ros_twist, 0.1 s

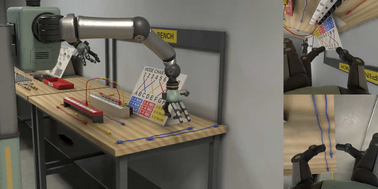R 639 -252 91, -1 -3 -100, 7 -100 3, 24, tips 0 -22 129, 23 103 129, 0 20 131, -23 102 129. L 531 474 298, 50 -61 -61, 77 63 0, 28, tips 0 24 145, 23 -100 131, 0 -22 146, -23 -100 131. Base. Camera -364 -1832 608, 46 86 -21, 88 -47 0

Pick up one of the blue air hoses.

right_twist: {linear: {x: -0.001, y: -0.001, z: -0.067}, angular: {x: 0.00, y: 0.00, z: 0.00}}
right_gripper: {position: 0.024}
right_thumb: {thumb_x: 0.000, thumb_y: 0.000, thumb_z: 0.000}
right_index: {index_x: 0.000, index_y: 0.000, index_z: 0.000}
right_middle: {middle_x: 0.000, middle_y: 0.000, middle_z: 0.000}
right_ring: {ring_x: 0.000, ring_y: 0.000, ring_z: 0.000}
left_twist: {linear: {x: 0.000, y: 0.000, z: 0.000}, angular: {x: 0.00, y: 0.00, z: 0.00}}
left_gripper: {position: 0.028}
left_thumb: {thumb_x: 0.000, thumb_y: 0.000, thumb_z: 0.000}
left_index: {index_x: 0.000, index_y: 0.000, index_z: 0.000}
left_middle: {middle_x: 0.000, middle_y: 0.000, middle_z: 0.000}
left_ring: {ring_x: 0.000, ring_y: 0.000, ring_z: 0.000}
cmd_vel: {linear: {x: 0.000, y: 0.000}, angular: {z: 0.00}}
